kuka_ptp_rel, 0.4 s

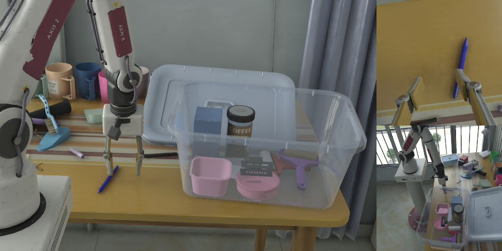R joints 32 35 131 23 11 -58, 370 -195 47, 11 2 -99, -7 100 1, 58. Camera -799 -334 779, 89 -2 -46, 0 -100 4

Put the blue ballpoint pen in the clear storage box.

PTP_REL {A1 -6.12, A2 0.66, A3 0.58, A4 -15.52, A5 -0.62, A6 34.59}
GRIP(40.1)
